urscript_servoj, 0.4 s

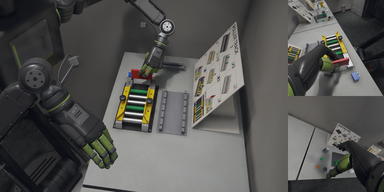R joints 82 49 -48 112 -115 104 -131, 488 -228 373, 0 0 -100, 100 0 0, 96, tips 15 -12 123, 21 106 124, 4 106 125, -13 107 122, -28 104 102. L joints 66 83 -94 91 135 -70 -69, 303 379 89, -41 -19 -89, -41 91 0, 4, tips 15 -37 124, 24 -55 126, 6 -56 125, -10 -43 57, -22 -42 52. Torso joints 460. Base. Camera 807 -580 991, -33 64 -70, 88 47 1
servoj([1.4229, 0.8579, -0.8369, 1.9595, -2.0015, 1.8136, -2.2810]) # right
rq_move(0) # right
set_thumb([0.015, -0.012, 0.123]) # right
set_index([0.021, 0.106, 0.124]) # right
set_middle([0.004, 0.106, 0.125]) # right
set_ring([-0.013, 0.107, 0.122]) # right
set_little([-0.028, 0.104, 0.102]) # right
servoj([1.1513, 1.4533, -1.6356, 1.5801, 2.3569, -1.2185, -1.2090]) # left
rq_move(244) # left
set_thumb([0.015, -0.037, 0.124]) # left
set_index([0.024, -0.055, 0.126]) # left
set_middle([0.006, -0.056, 0.125]) # left
set_ring([-0.010, -0.043, 0.057]) # left
set_little([-0.022, -0.042, 0.052]) # left
set_torso([0.460])
set_base([0.000, 0.000, 0.0000])

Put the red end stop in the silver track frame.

servoj([1.1785, 1.4450, -1.6753, 1.5683, 2.3674, -1.2160, -1.2205]) # left
rq_move(255) # left
set_thumb([0.015, -0.045, 0.121]) # left
set_index([0.023, -0.050, 0.125]) # left
set_middle([0.006, -0.053, 0.124]) # left
set_base([0.000, 0.000, -0.0002])
